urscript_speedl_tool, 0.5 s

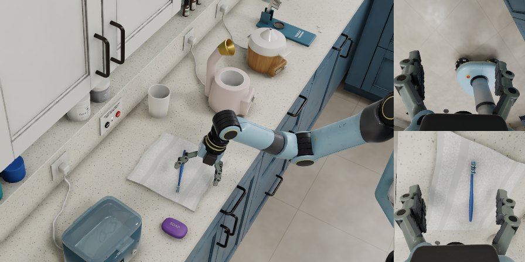R 122 1362 1151, -29 96 1, -95 -29 12, 104. L 218 1453 517, 0 100 0, -27 0 96, 104. Camera 1430, 7 71 70, 100 -9 0

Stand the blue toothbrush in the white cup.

speedl(in_tool([-0.014, 0.046, 0.040, 0.35, -0.03, -0.01]), a=5) # right
rq_move(105) # right
speedl(in_tool([0.000, 0.000, 0.000, 0.00, 0.00, 0.00]), a=5) # left
rq_move(0) # left
